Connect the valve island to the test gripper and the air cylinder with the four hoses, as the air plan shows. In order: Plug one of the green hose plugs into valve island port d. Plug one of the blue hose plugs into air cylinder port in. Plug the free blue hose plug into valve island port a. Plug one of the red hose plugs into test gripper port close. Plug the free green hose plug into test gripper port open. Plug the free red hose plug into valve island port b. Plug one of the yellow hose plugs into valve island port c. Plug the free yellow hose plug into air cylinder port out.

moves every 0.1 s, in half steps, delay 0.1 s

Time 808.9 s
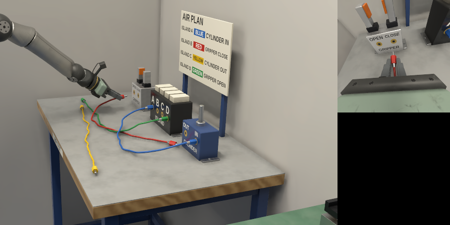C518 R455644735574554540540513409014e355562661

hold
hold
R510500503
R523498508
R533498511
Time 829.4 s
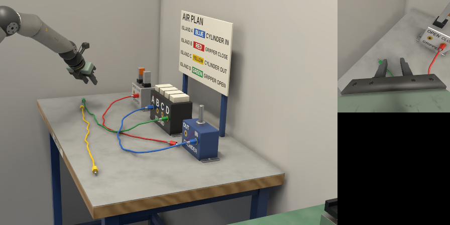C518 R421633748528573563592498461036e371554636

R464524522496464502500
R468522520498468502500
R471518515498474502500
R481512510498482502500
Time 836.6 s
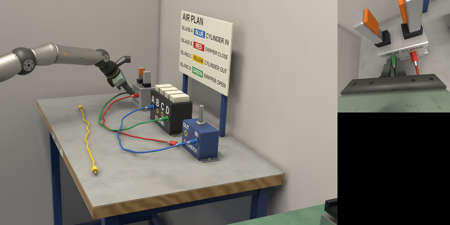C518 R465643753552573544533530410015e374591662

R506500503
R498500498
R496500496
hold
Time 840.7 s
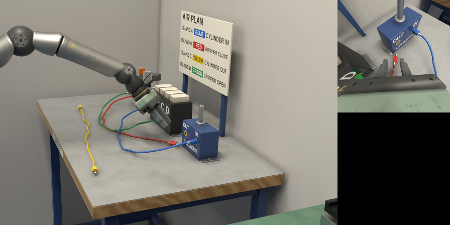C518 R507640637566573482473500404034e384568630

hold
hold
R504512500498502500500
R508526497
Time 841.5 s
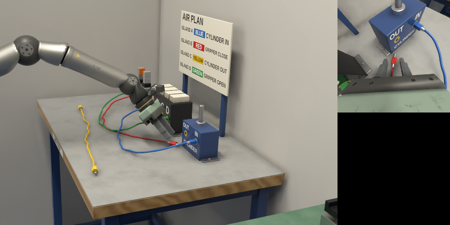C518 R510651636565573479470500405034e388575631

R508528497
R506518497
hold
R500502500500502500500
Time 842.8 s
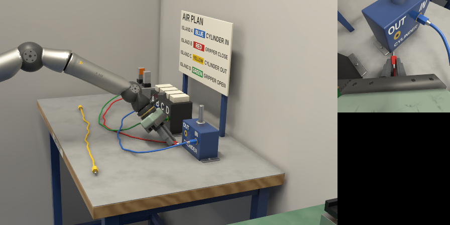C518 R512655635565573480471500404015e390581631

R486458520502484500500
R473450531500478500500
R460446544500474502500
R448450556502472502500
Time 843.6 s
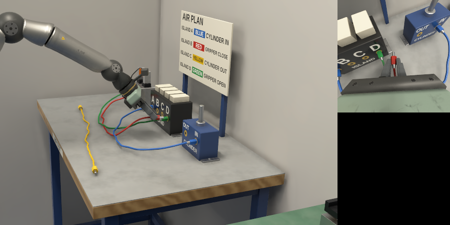C518 R494638655568573505507501400015e378557627

R438504577502470500500
R446514574500472502500
R459520571500474502500
R472524561502478502500
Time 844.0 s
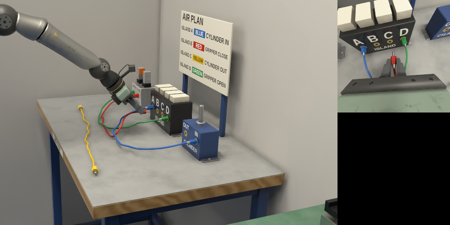C518 R481639672565573520529501404015e372551626

R483526548502482500500
R493522533500488500500
R496514521500492500500
R499506510
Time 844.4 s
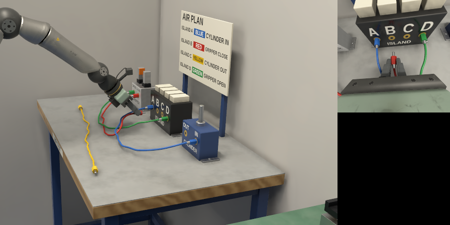C518 R478644682562573528540502408015e375553626

hold
hold
hold
hold
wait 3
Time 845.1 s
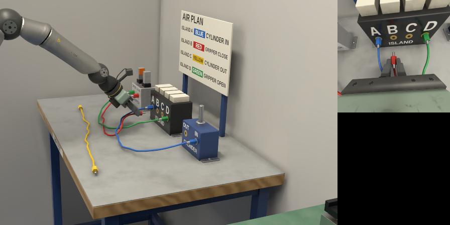C518 R478644683561573529541502409015e375554626

hold
R510500503
R523498508
R535496510e527526487
R542494514e533534488
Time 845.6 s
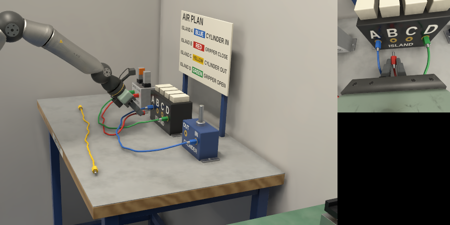C518 R481644684561573529541502409015e377556626

R542496514502500500500e528534497
R532498515e520530502
R525498511
R521500508
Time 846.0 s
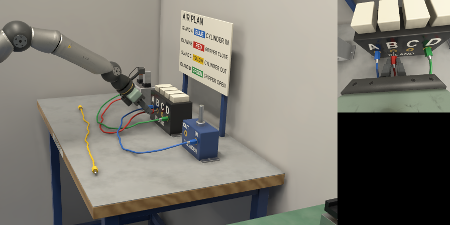C518 R489643686561573530541503409015e383563625

R517500506
R513502505
R508502503
hold
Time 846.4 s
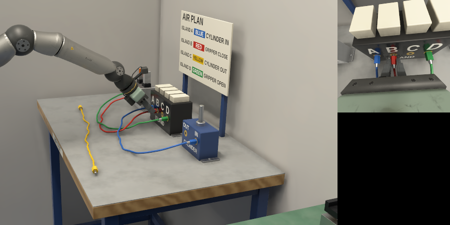C518 R492643688561573530541502409015e385566625

hold
R511502505
R517502506
R521502510
R525502509
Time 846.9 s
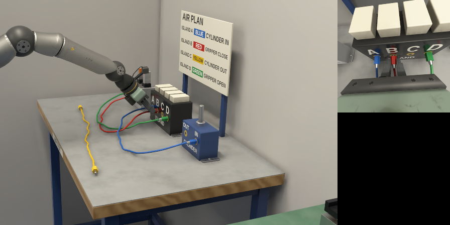C518 R492643688561574529541502409015e386567625

hold
hold
R506502503
R496502498
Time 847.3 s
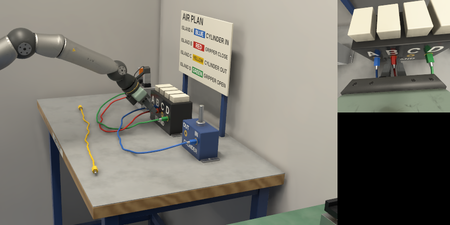C518 R493643688560574529541502409015e387569626

R494500497
hold
R496500498
hold
R496500498500500500516
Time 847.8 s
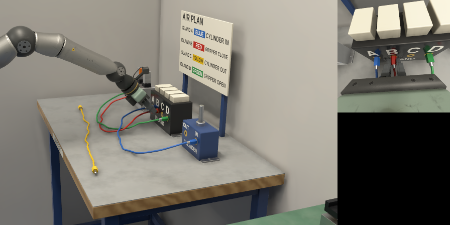C518 R493643688562573530541503409015e386567626

hold
hold
hold
hold
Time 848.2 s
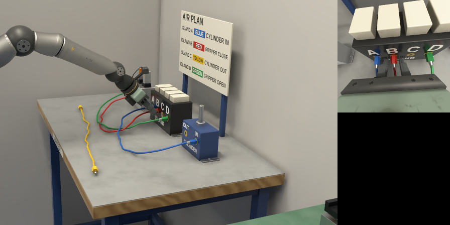C518 R492643688562573530541503409031e385567625

hold
R494494497
R487486495500498500500
R477472492498494500500
R465464490498488502500
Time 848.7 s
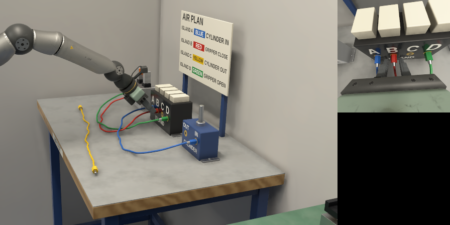C518 R491642687562573530542502409031e384565625

R449458497498480500500
R438462507498474500500
R428474526498468502500
R422486539498466502503
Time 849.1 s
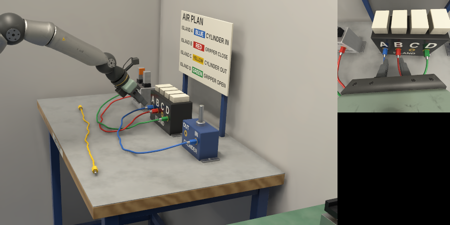C518 R480633687557573537554501416031e380555616

R417496549496464502500
R413500555496464502500
R415504555498464502500
R414504557498464502500
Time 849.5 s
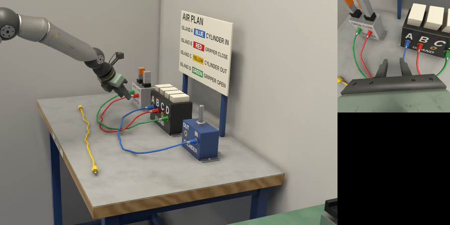C518 R462632697544575549574500433034e378551609

R413504555496464502500
R413504555496464502503
R413506555498464502500e515516492
R415508553498464502500e518520496
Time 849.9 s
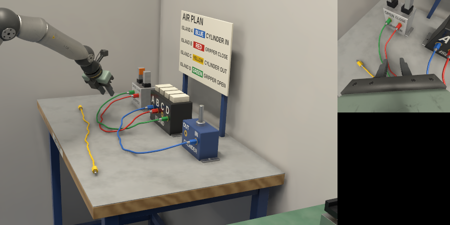C518 R443632709528577557590500456036e379552607

R417516551498464502500e519522504
R419522551498466500500e519526512
R428524544498470500500
R439522535498474502500
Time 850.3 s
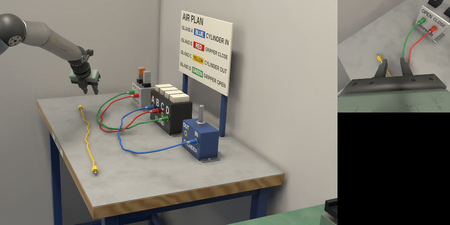C518 R424636721512578561598499482037e383556608

R456518525498482502500
R474512517498490500500
R487506507500494500500
hold
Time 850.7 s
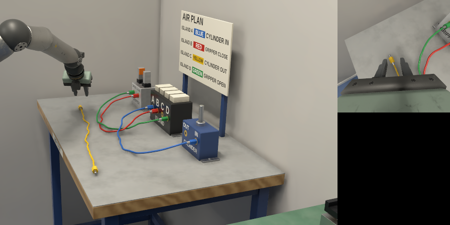C518 R414640727502579561600500496037e385560611

hold
hold
R500512502
R497528506
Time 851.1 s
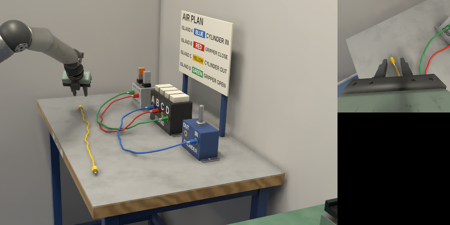C518 R413640727502579561600500497037e385561611

R493544513
R492554517
R496554515498500500500
R497544510
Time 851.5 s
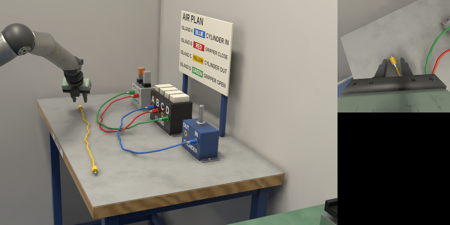C518 R412649730502579561600500497037e387564615

R499528506
R500516504
R500508502
hold
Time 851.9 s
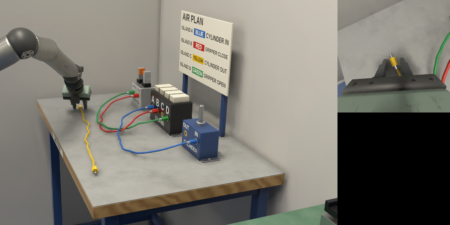C518 R412656731501579561600500497037e388568619

hold
R500500500500500500464
hold
hold
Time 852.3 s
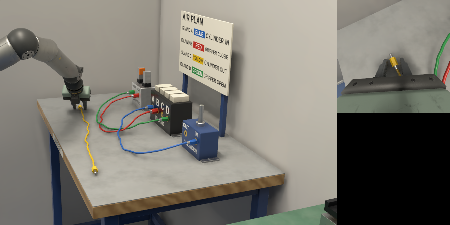C518 R412656732501579561600500497019e388568619

hold
hold
hold
R500490500500504500500
R504478498500508500500
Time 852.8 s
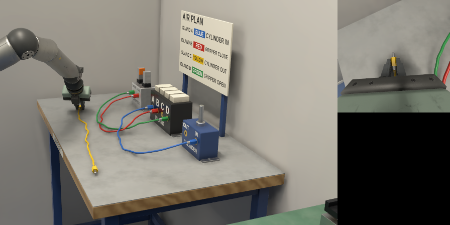C518 R412656732502579561600500497014e388568619

R511464489500514500500
R522454478500520500500
R536444462498526500500
R549442449498530500500
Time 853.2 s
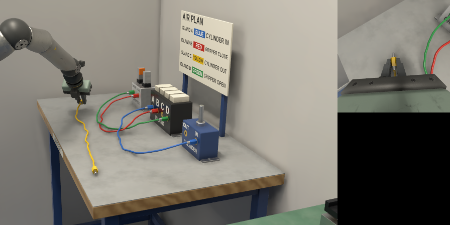C518 R416647728509579560599500484014e383560618

R561452435498532500500
R571466428498534502500
R579480425498534502500
R582492423498536500500
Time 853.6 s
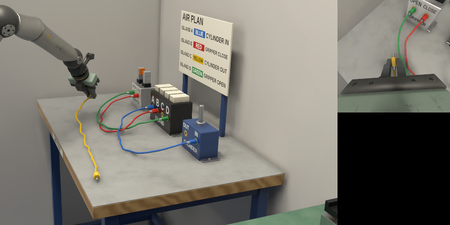C518 R430638713523580555592501460014e376550612

R582498425498536500500
R584498423498534500500
R584502421498534498500
R584502421498534498500e504502496
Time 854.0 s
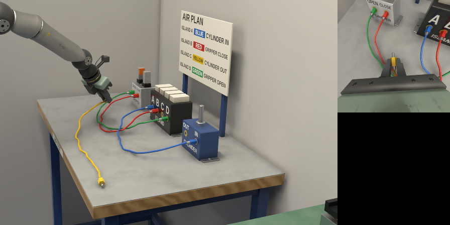C518 R449637696536581546578501437014e374547610

R582502425500534500500
R583506427500534500500
R580514437498534500500
R577520450498532500500
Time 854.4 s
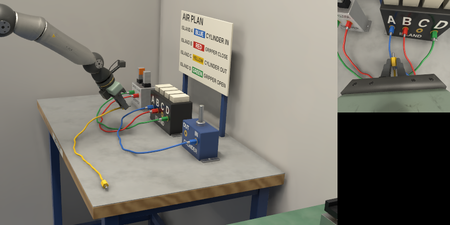C518 R467638680547581535558501419014e376549609

R568524463498526500500
R556526476498520500500
R539522486498516498500
R523514491500510498500
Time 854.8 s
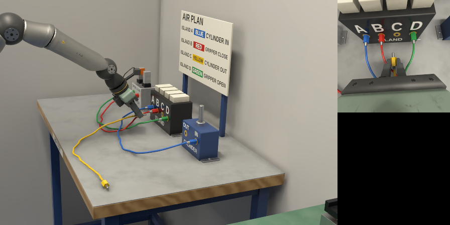C518 R481644672552582524542500409014e381556615

R512504497
hold
hold
R498500500
R500500500
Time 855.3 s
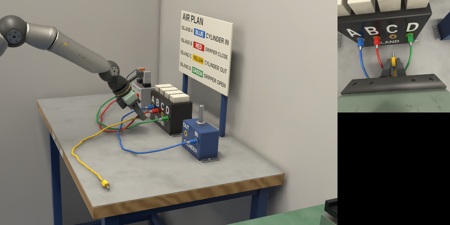C518 R484645671553581523540500408014e382558617

R510498503
R521498508500500502500
R535496510498500502500
R544494513498500502500
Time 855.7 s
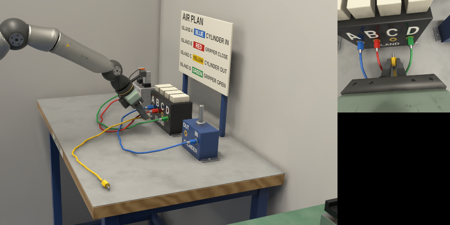C518 R487644672553582523540500408014e384560617

R538496516
R532498513
R525498509
R521500508
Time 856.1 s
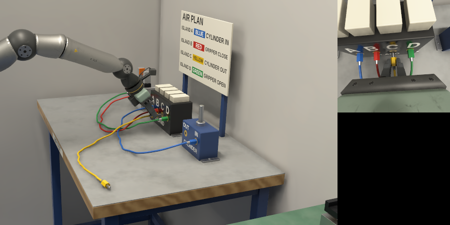C518 R495644675552583522540500408014e389569619

R515500506
R513502505
R508502503
hold
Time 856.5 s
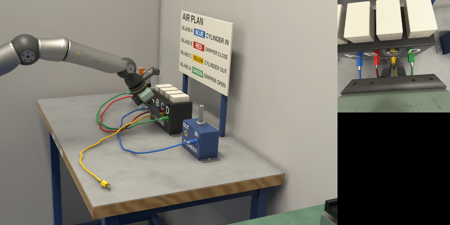C518 R497644676552583522540500408014e390573620

hold
hold
R511502505
R517502506
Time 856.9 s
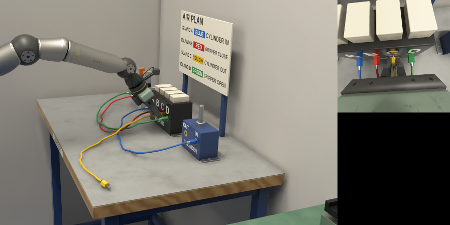C518 R497644676552583522540500408014e390573621

R521502508
R523502510
R519502508
hold
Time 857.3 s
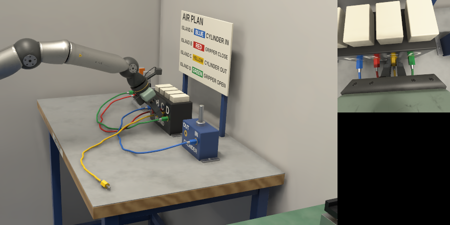C518 R499644677551584522540500408014e392576622

hold
R506502501
R496502498
R494502497
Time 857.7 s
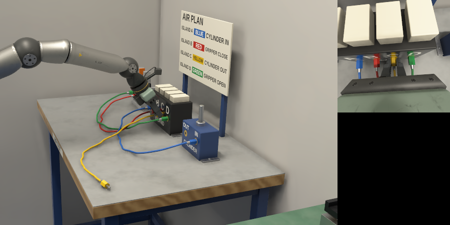C518 R499644677551583522540500408014e391576622

hold
hold
R496500498500500502516
hold
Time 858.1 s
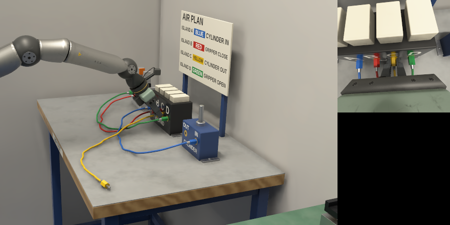C518 R499644677553582522540500408015e391574621

R496500498
R498500500
hold
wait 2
R496492498
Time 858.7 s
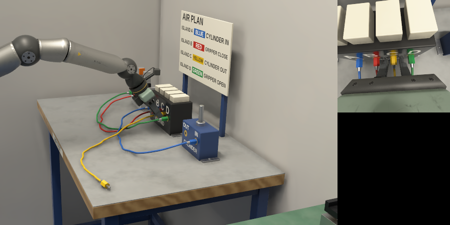C518 R498644677552582523540500408030e391574621

R489484495500502500500
R481468488500506500500
R474458483498508500500
R468454465498514500500
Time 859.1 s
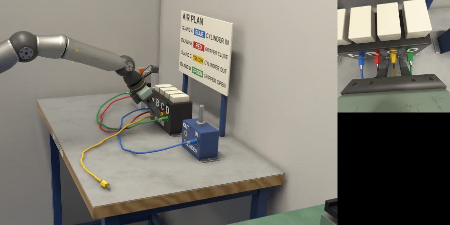C518 R496640675552582522538500407030e388569620

R464458447500518500500
R466470429500522498500
R469484415500524498500
R470496407500524500500e463452472
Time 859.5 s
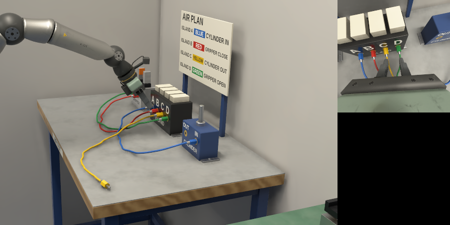C518 R488631664556582514525499403030e379555617

R471500397500524500503
R473504396498524500500
R473504398498524500500
R473504398500526498500
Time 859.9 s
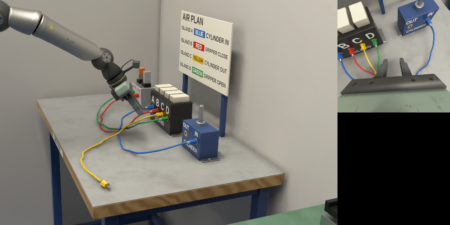C518 R482631642558581503507499400033e371545612

R473502396500526498500
R471502398500524500500
R471504397498524500500
R471504397498524498500
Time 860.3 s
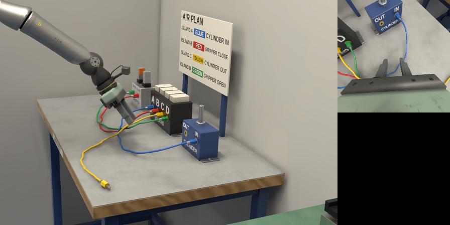C518 R476631619558581492488500401033e364539609

R471502398500524498503
R471502397500524500500
R471504398500526500500
R471506398500526500500
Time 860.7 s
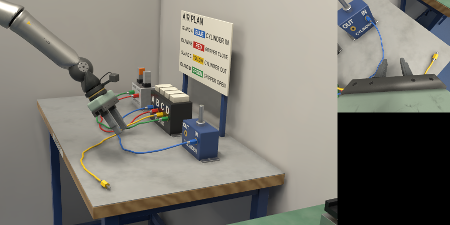C518 R469632596557580481470499405036e360536606

R471508398498524498500
R471514398498524498500
R472520406500524500500
R475524414500522500500
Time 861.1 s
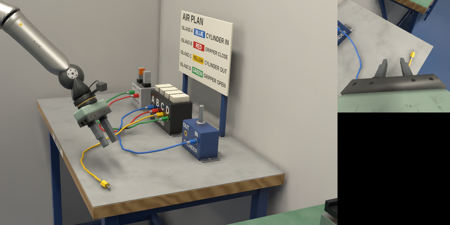C518 R463634574553579471452499412036e359535604

R478524430500518498500
R485520453500512498500
R491512469498508500500
R496506484
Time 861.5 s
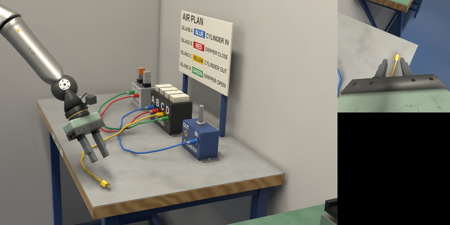C518 R458639558549579464441500420036e362536602

hold
hold
hold
R502512498
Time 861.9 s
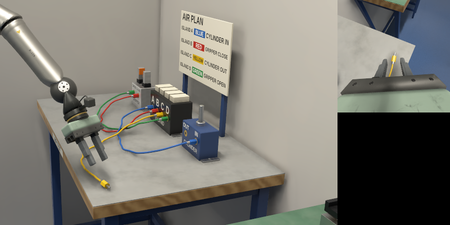C518 R458640556548579462439500421036e363537603

R508526495
R513544491
R515554488
R513552491
